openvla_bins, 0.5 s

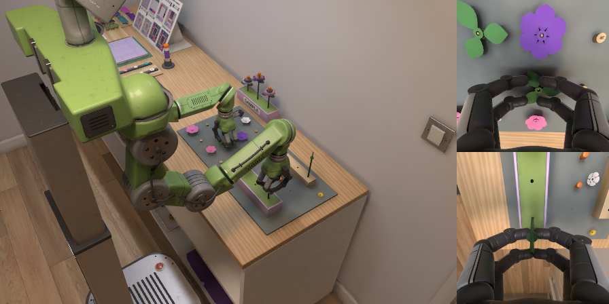R 154 122 1387, 0 72 69, 83 -38 41, 1, tips 19 -9 130, 18 8 130, -18 6 129, -18 -7 129. L -13 -41 1724, 0 72 69, 55 58 -60, 14, tips 18 15 130, 18 -14 130, -18 -15 131, -18 14 131. Base. Camera 1180, 0 -72 -69

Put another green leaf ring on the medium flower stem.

128 131 131 128 128 128 0 128 128 128 128 128 128 128 128 128 128 128 128 128 128 128 128 128 128 0 128 128 128 128 128 128 128 128 128 128 128 128 128 128 128
